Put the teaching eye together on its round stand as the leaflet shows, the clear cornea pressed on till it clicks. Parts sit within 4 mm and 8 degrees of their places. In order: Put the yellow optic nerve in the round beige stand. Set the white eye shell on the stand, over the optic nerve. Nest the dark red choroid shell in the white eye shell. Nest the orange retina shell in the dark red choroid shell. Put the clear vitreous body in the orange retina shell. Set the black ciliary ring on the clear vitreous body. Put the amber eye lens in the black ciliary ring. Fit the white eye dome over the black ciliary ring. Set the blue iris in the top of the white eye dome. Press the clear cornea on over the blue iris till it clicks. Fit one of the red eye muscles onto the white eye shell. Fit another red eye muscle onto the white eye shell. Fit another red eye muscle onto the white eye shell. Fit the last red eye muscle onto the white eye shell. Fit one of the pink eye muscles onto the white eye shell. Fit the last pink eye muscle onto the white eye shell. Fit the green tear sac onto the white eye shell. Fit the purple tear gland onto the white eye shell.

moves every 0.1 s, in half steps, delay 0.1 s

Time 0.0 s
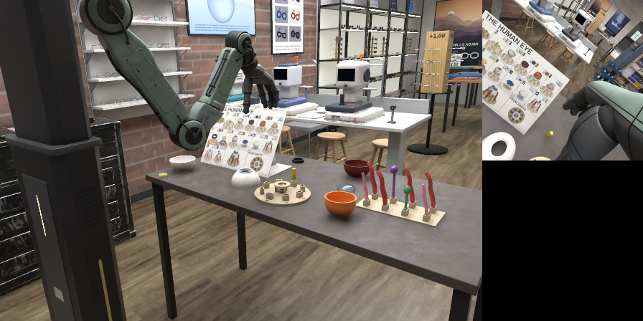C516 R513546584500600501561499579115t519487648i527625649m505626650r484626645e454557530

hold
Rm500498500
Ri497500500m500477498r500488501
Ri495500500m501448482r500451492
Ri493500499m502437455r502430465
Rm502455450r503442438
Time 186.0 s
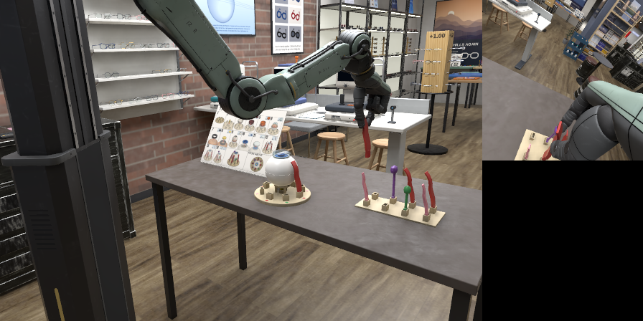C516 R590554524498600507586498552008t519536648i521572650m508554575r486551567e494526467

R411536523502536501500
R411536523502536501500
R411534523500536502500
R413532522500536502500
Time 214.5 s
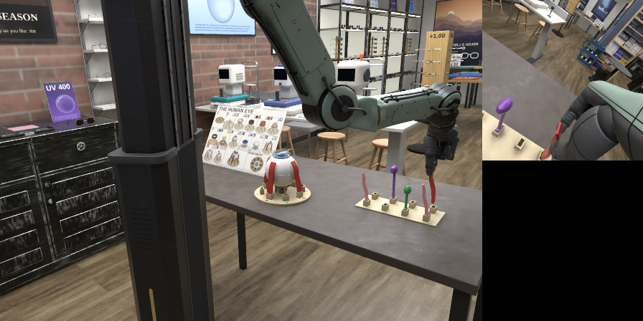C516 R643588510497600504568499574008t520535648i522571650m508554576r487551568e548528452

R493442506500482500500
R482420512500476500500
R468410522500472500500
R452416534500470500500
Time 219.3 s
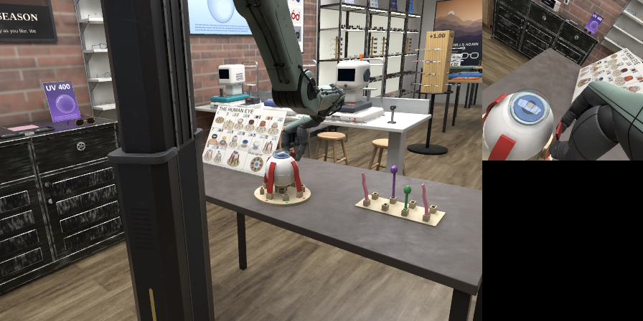C516 R545593571489599492428497569008t520535648i522571650m508554576r487551568e533521487

R500518500t500504499i500496499
R500506500t500499500i500501500
R500502500
Rt500499500i500501500
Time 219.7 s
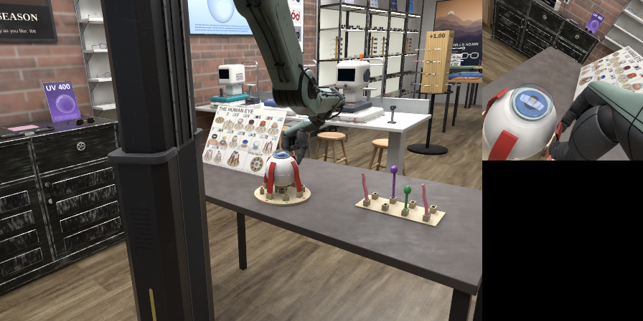C516 R545595571489599492428497569010t520534649i522572650m508554576r487551568e533521487

Rt500499500
R500498500t500497500i500503500
R503482503t500494500i499508499m500499503r500499503
R508462506t500499500i499504500m500498505r500498506
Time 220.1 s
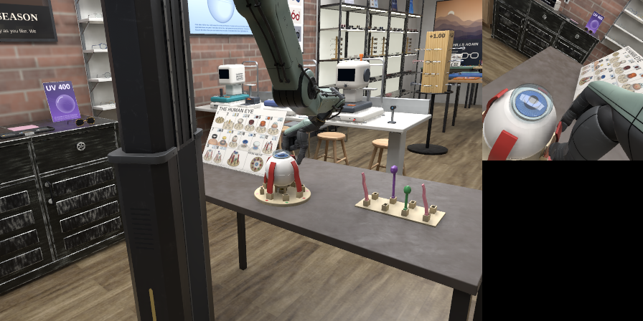C516 R546594571489599492428498569015t520531649i521576650m508554577r487551568e533521487

R511444510t500498500i499505500m500499509r500499506
R512436509500504500500t499500500m500500506r500499507
R515454501500516500500t499500500m500500503r500499506
R518478488500530500500t500502500m500500503
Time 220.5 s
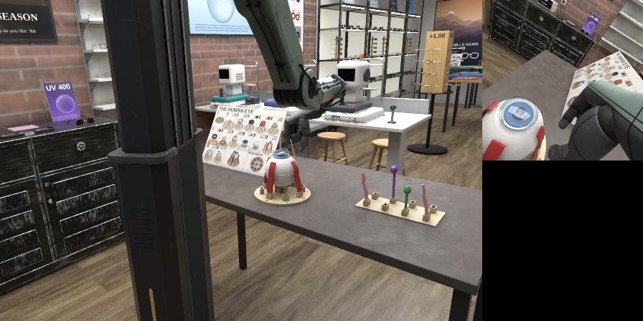C516 R548582573489599493432498573019t519529649i520581650m508553585r487549577e534522486

R524492478500536500500
R530496470502536500500m500500503r500500501
R537500465501536498500m499500503
R540502462500536498500
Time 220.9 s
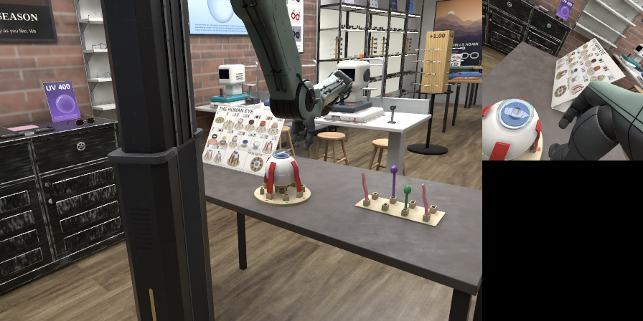C516 R555581567488599497455497589016t520531649i520581650m508552588r487549579e530529475

R544502459500536498500
R547502456500536498500m500500501
R549504454500536498500
R551506453499536496500
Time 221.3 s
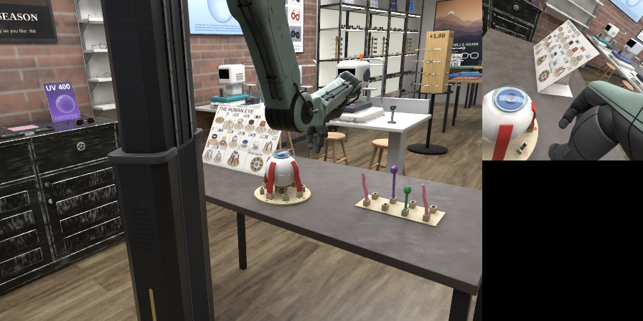C516 R566581558489599500482497598016t520531649i521581650m508552590r487549579e527534464

R550508451499536496500
R553506453499536496500
R553506453499536496500
R553506453498536499500
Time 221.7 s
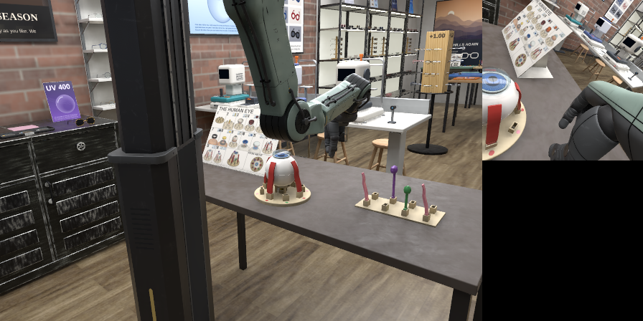C516 R578582547491600503510498599016t520531649i521581650m508552590r487549579e523537456

R551508453498536499500
R549506454499536496500
R545508455499536496500
R544508459497536497500
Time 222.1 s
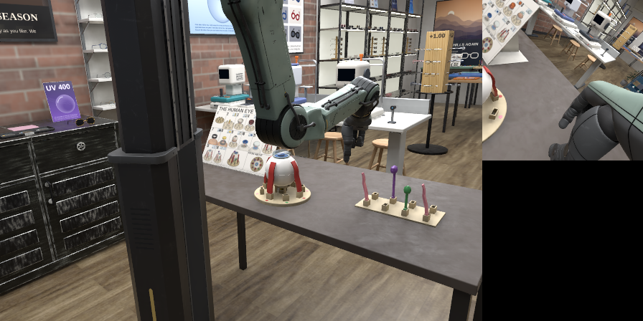C516 R589584537493600505538498593016t520531649i521581650m508552590r487549579e520538450

R538510462497536497500
R535510467498536499500
R527512473498534499500
R518516481497530497500
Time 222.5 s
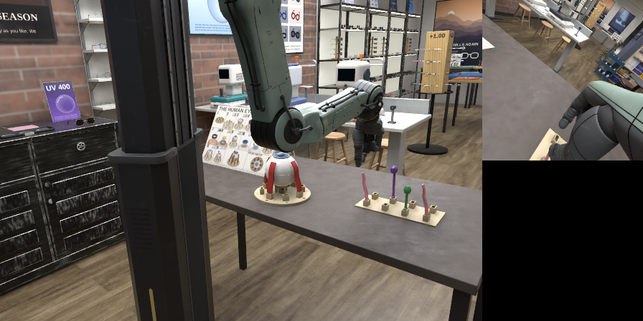C516 R596586530495600505559499581016t520531649i521581650m508552590r487549579e518539448

R508530492499518496500
R502542500500506498500
R500546500
R500540500
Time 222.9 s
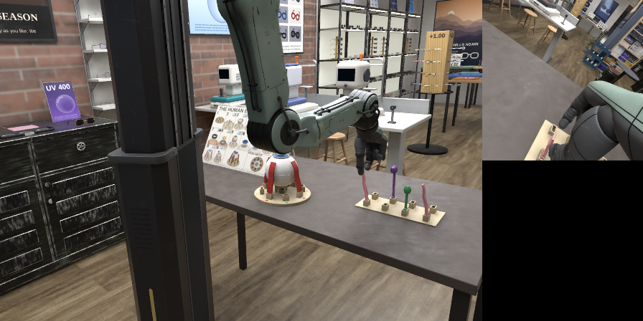C516 R598595528497600504568499574016t520531649i521581650m508552590r487549579e516540447

R500524500
hold
R500500500
hold
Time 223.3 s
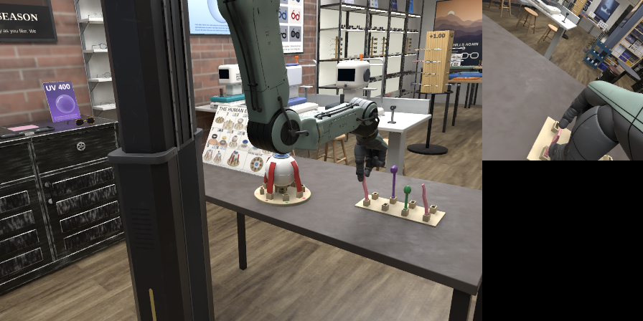C516 R598598528497600504568499574016t520531649i521581650m508552590r487549579e516540447

Rt500501500i500498500
R498500499t500504500i500494500
R496502499t500504500
Rt500504500i501494500
Rt500504500i501494500
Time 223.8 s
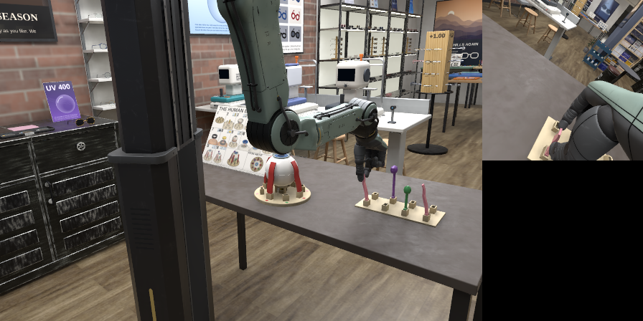C516 R598598528497600504568499574010t520535649i521576650m508552590r487549579e516540446

Ri501494500
Rt499504500i500494500
Rt499504500i500494500
Rt500504500i501494500
